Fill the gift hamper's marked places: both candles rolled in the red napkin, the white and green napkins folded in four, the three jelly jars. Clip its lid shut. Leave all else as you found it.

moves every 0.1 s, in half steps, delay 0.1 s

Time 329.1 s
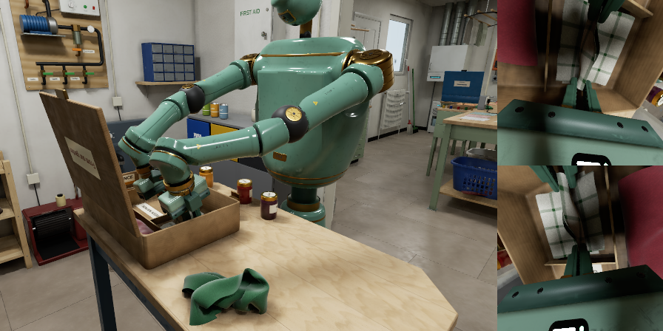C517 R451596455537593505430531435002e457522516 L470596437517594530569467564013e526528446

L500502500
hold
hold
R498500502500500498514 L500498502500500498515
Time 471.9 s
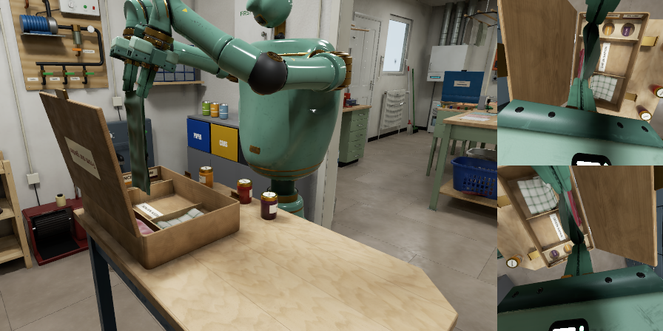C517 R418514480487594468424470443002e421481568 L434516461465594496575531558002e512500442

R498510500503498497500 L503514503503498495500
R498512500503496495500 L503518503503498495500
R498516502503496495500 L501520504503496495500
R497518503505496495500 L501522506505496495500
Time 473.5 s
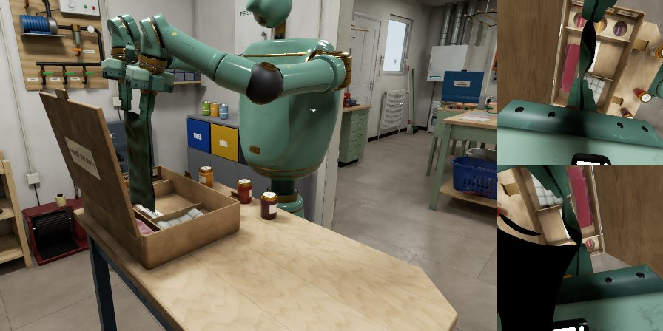C517 R415527481502597477428486433002e421488564 L434532464478598503572514568002e510506444

R502500500
hold
hold
R500502500 L498504500
R498508500502500498500 L498508498502500498500
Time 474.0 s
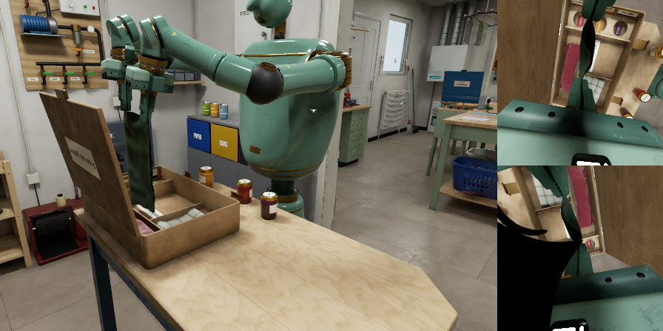C517 R415527481502597478428486432002e421489564 L434532464478598503572514568002e510506444

R498514500503500497500 L496514499
R496518501 L493518497503500497500
R496520501503502497500 L493522497
R497520503 L493522497503500497500
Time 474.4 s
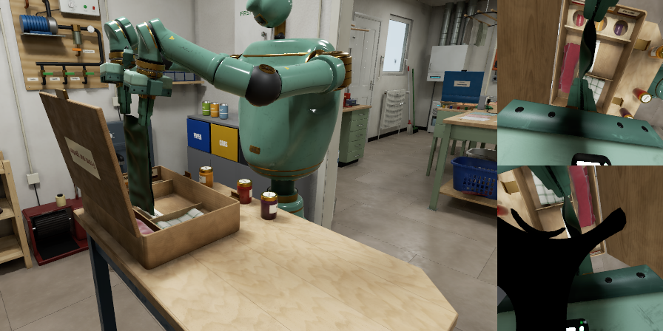C517 R415530481503598479428488432002e421490563 L433535463480598505572511568002e510507445

R498518502503500497500 L496520499
R500518502503500497500 L500518500503500497500
R502518502503500497500 L502516500
R502516502502500498500 L502516500502500498500
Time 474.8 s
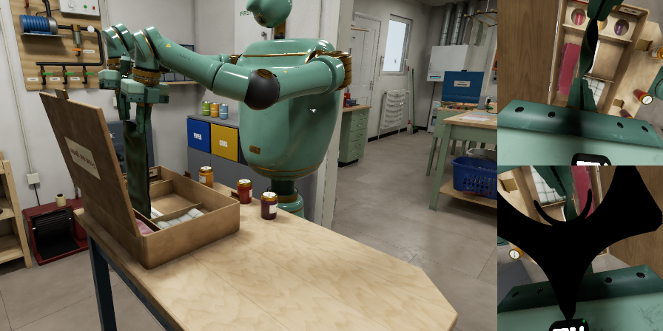C517 R414534481506598481427491432002e421492562 L432540463482598507573509568002e509509446

R505514503502500498500 L502514502502500498500
R505512505 L503512505502500498500
R508510508502500498500 L508510508
R513508513 L512508510
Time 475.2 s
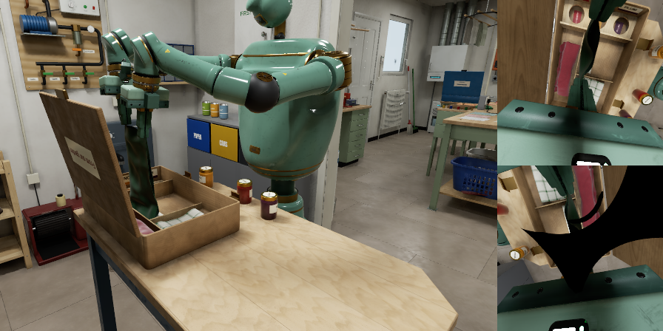C517 R415538481507598483427493432002e421494562 L432543463483598508573506568002e509511446

R516508517 L515508511502500498500e506516499
R518508516502500500500 L515508513e506514499
R518510516503500497500 L516510515502500498500
R518510516 L518510515
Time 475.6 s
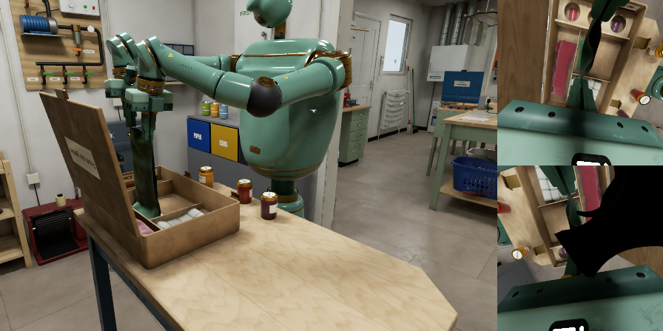C517 R417540484508598483427494432002e420495565 L435545465484598509573505568002e510514446

R520512516 L518512516
R518514516 L518514516502500498500
R518514516 L518516516
R520516516502500498500 L518516518
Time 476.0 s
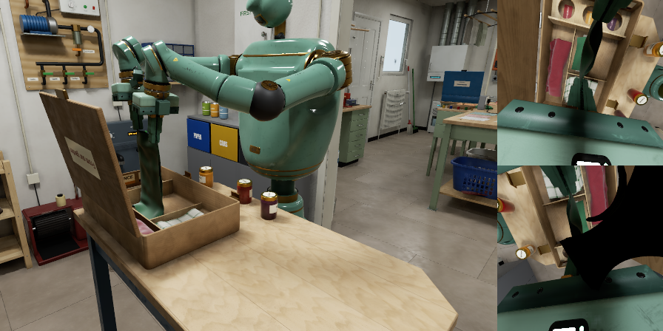C517 R421543487509598484427495432002e418496568 L438548468485598509573505569002e512516444

R520516518 L520514518
R520516518 L520514518502502500500
R520514518 L520516518
R521516520 L520516518502500498500
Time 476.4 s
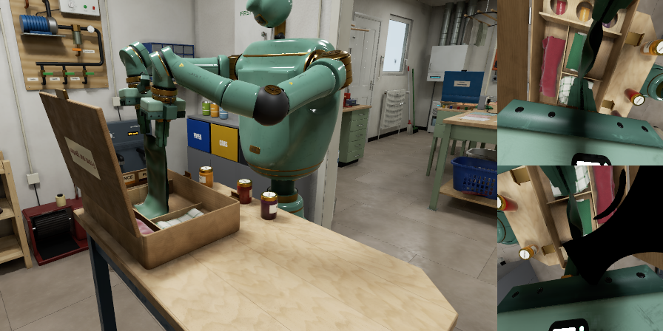C517 R425546491509598485427496432002e417498572 L442551472485598510573504568002e515518443

R521514520502500498500 L520514518
R521514520 L521514520
R521514520 L521516520
R523514521 L520516518
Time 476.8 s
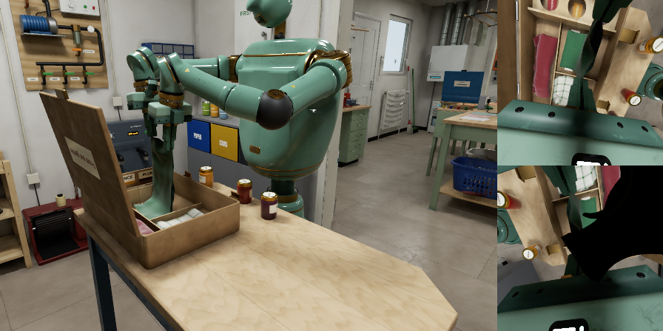C517 R430550495510598485426497432002e416500576 L446555476486598511573503568002e517521442

R521514522502500500500 L520514518502500500500
R521514520 L520514518
R520516518 L518516518502500498500
R518518516502500498500 L518518516
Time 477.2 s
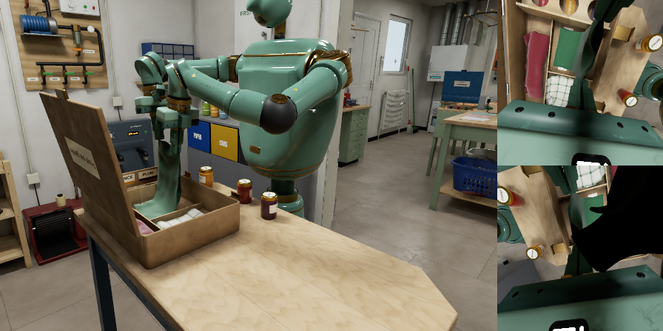C517 R433553499510598486426498432002e415501579 L450558480486598511573502568002e519523441

R516520515 L518520516
R515522513 L518522515e509524504
R515524511 L518524515502500498500
R513526511502500500500 L516526515
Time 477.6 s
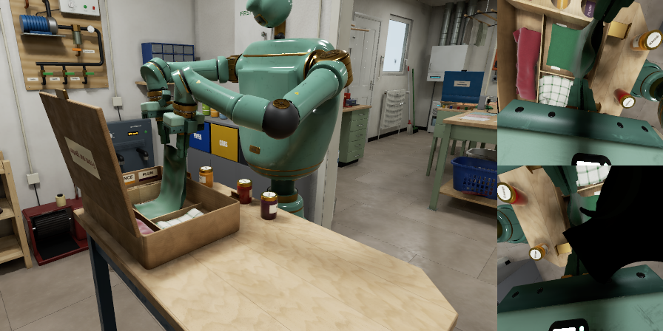C517 R437557502511598486426499432002e415504581 L454562483487598511573502569002e521527441

R510528510 L513528511
R510530508502500498500 L510530510502500500500
R508530506 L508530506
R503528503 L505530503502500498500
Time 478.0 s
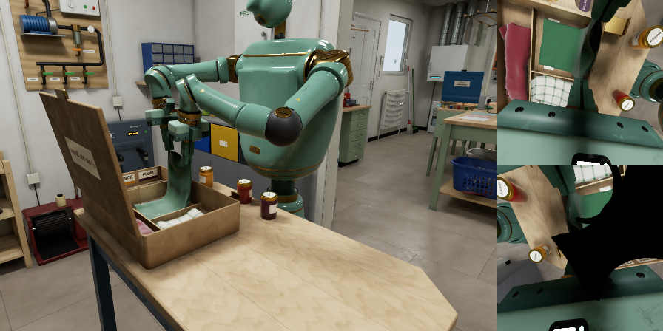C517 R439563504512598487426500432002e415507582 L456568486488599513573500569002e523531442

R500528500502500498500 L502530500502500498500
R500528500503500497500 L500530500502500498500
R498526498 L498526498502500498500
R498524498502500498500 L498522498
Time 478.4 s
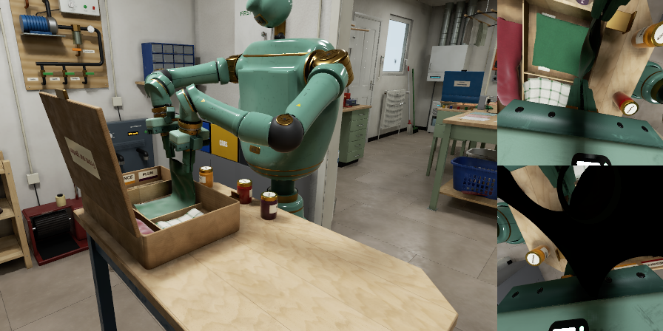C517 R439569504514598489426502432002e416511581 L457575486490599514573498569002e524535444

R497518497 L498518498502500500500
R499512496 L498514498502500500500
R500506498
hold
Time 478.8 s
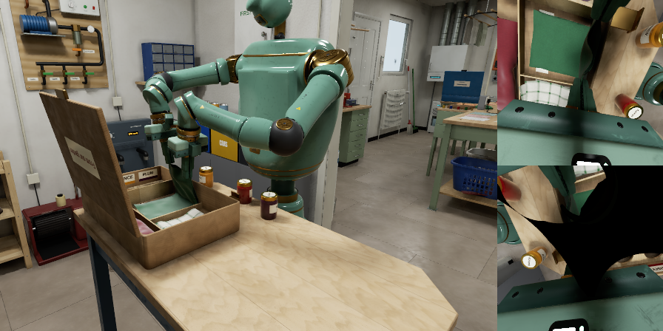C517 R439573504515598489426504432002e416514581 L456579485491598515573496568002e525537445

hold
hold
R497498497502500500500 L497500497
R492498492 L492500492502500498500
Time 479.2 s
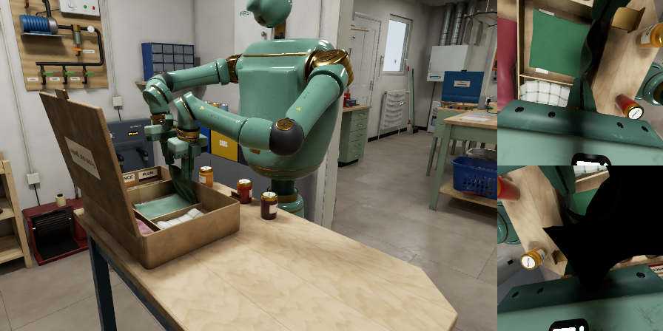C517 R438574504515598489426504432002e416514581 L456579485491598515573496568002e525537445

R484500485502498498500 L487498487503500497500
R480500482503500497500 L484498483503500497500
R477502481503500495500 L482500482503500497500
R477502479503500495500 L482500482505500495500
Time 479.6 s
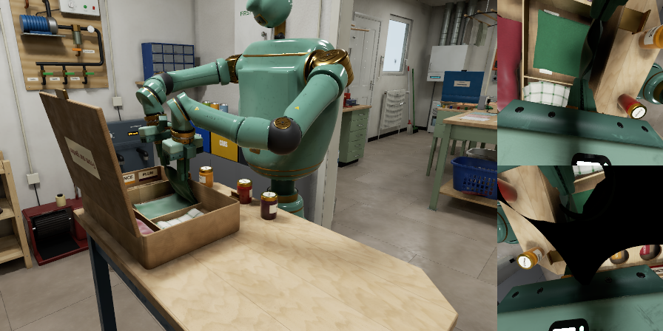C517 R435574500517598492427507432002e417514578 L453579482493598517573493568002e523537445

R477504479503500497500 L480500482505500495500
R477502479503500497500 L480500482505500495500
R479504480503500497500 L482500484505500495500
R479506480503500497500 L484500483503500495500
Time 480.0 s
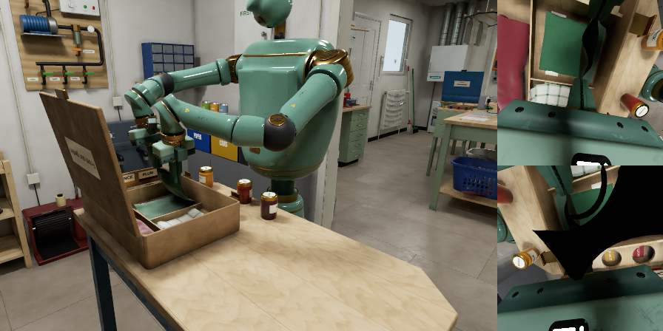C517 R430575496520598494427511432002e419514572 L449580478497598521572487568002e520535447

R482508482503500497500 L484504485503498495500
R482512484502500498500 L485508487503498497500
R485516487502500498500 L487514487505500497500
R487520487 L487516487505500495500
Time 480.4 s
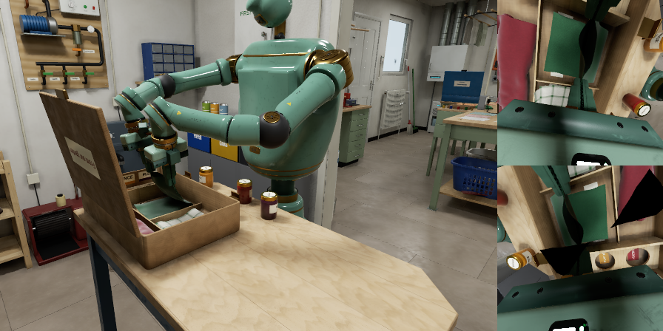C517 R426577492522597496428514432002e421515566 L445581475500597524571483568002e516534449

R487522487502500500500 L489518488503500495500
R487522487502500498500 L490518490503500497500
R487522489502500498500 L490518492503500497500
R488522490502500500500 L490518492
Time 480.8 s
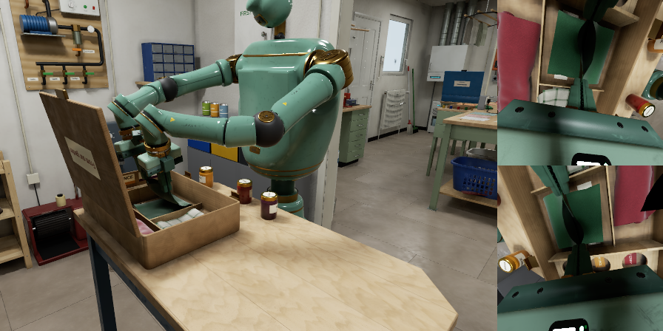C517 R423582489524597498428516432002e424518561 L443585473504596528571478567002e513534452

R490522490 L490518492502500498500
R490522490 L492518492
R490522490500500500500 L492518494502500498500
R490524492 L494520493502500498500
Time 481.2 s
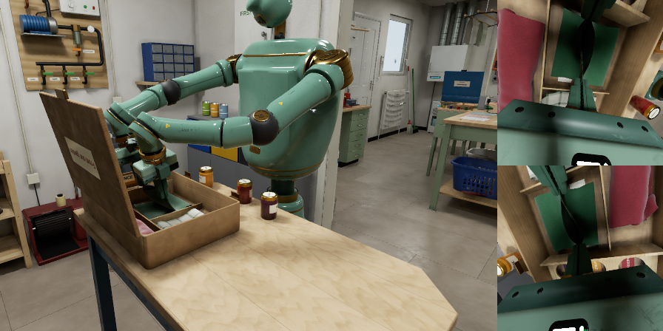C517 R420587487524597499428517433002e428520557 L441589471505595529571476566002e510533455

R492526494 L494520493502500498500
R494526493 L494520493502500498500
R495524495498500502500 L495518495
R495522497 L497516497502500500500
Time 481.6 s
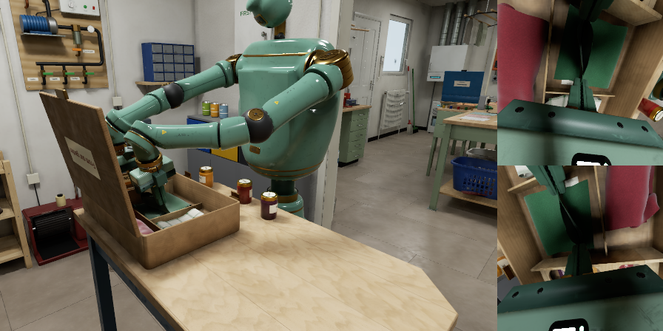C517 R419592485525597499428518432002e431522552 L439594469508595531570473566002e507533459

R497518497 L500512498
R497514497 L500508498
L500504498500500498500
hold
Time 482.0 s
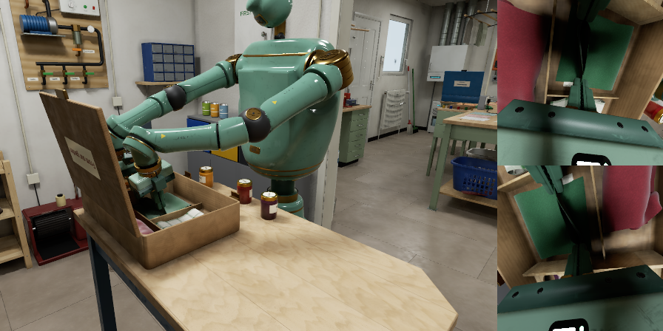C517 R418596484524597498428517432002e434524549 L439596469508595532570472566002e505532462

hold
hold
hold
R498504498497502505500 L496504501
R493508495494502508500 L492508502500498500500
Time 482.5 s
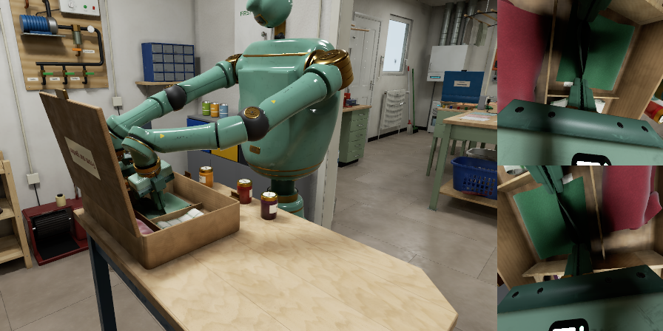C517 R418596484524597498428516432002e434524549 L439596469508595531570472566002e505532462

R488512494490500510500 L490508500498498502500
R490512492490500510500 L491508496497500505500
R494510491494500508500 L495506495497500505500
R495508495495500505514 L497502495497500503515
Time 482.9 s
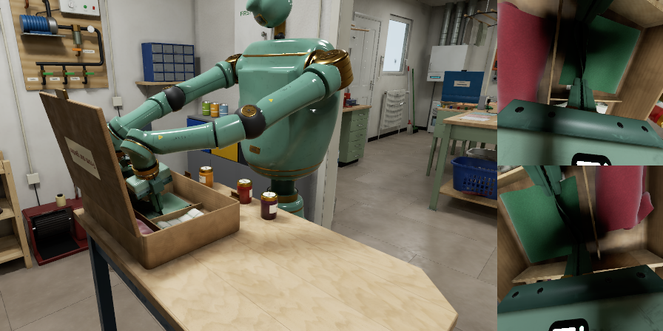C517 R416598483517598492427508432002e432525553 L437598468507595531570473566002e503531464

R495506497497500505511 L497502497498500502511
R498504500497500503500
R500500500 L498502498498500502500
L497502497497500503500
